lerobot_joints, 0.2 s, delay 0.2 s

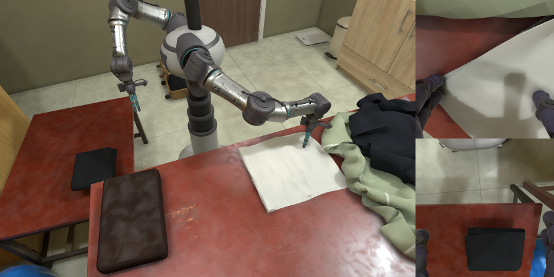R joints 129 -11 48 99 -45 -46 -15, 273 40 861, 0 0 -100, 0 100 0, 83, tips 0 -50 96, 8 49 97, -8 49 97. L joints 124 124 -117 64 104 -79 44, -334 375 751, -2 -2 -100, 67 74 -3, 70, tips 0 43 95, 8 -37 97, -8 -39 97. Torso joints 259. Camera 167 888 1472, -14 -66 -74, -95 29 -8
{"right_j1.pos": 129.0, "right_j2.pos": -10.6, "right_j3.pos": 48.1, "right_j4.pos": 99.5, "right_j5.pos": -44.6, "right_j6.pos": -45.7, "right_j7.pos": -14.8, "right_grip.pos": 100, "right_thumb_x.pos": 0.0, "right_thumb_y.pos": -49.8, "right_thumb_z.pos": 96.1, "right_index_x.pos": 7.6, "right_index_y.pos": 49.0, "right_index_z.pos": 96.9, "right_middle_x.pos": -7.6, "right_middle_y.pos": 49.0, "right_middle_z.pos": 96.9, "left_j1.pos": 123.7, "left_j2.pos": 123.6, "left_j3.pos": -116.8, "left_j4.pos": 63.8, "left_j5.pos": 104.0, "left_j6.pos": -79.3, "left_j7.pos": 43.7, "left_grip.pos": 84, "left_thumb_x.pos": 0.0, "left_thumb_y.pos": 43.2, "left_thumb_z.pos": 95.4, "left_index_x.pos": 7.6, "left_index_y.pos": -37.0, "left_index_z.pos": 97.1, "left_middle_x.pos": -7.6, "left_middle_y.pos": -38.6, "left_middle_z.pos": 97.2, "t1.pos": 259.5}

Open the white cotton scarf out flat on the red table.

{"right_j1.pos": 129.0, "right_j2.pos": -10.6, "right_j3.pos": 48.2, "right_j4.pos": 99.5, "right_j5.pos": -44.6, "right_j6.pos": -45.7, "right_j7.pos": -14.8, "right_grip.pos": 100, "right_thumb_x.pos": 0.0, "right_thumb_y.pos": -49.8, "right_thumb_z.pos": 96.1, "right_index_x.pos": 7.6, "right_index_y.pos": 49.0, "right_index_z.pos": 96.9, "right_middle_x.pos": -7.6, "right_middle_y.pos": 49.0, "right_middle_z.pos": 96.9, "left_j1.pos": 123.7, "left_j2.pos": 123.7, "left_j3.pos": -116.8, "left_j4.pos": 63.8, "left_j5.pos": 103.9, "left_j6.pos": -79.2, "left_j7.pos": 43.6, "left_grip.pos": 100, "left_thumb_x.pos": 0.0, "left_thumb_y.pos": 50.7, "left_thumb_z.pos": 95.1, "left_index_x.pos": 7.6, "left_index_y.pos": -45.3, "left_index_z.pos": 96.9, "left_middle_x.pos": -7.6, "left_middle_y.pos": -46.2, "left_middle_z.pos": 96.7, "t1.pos": 259.4}
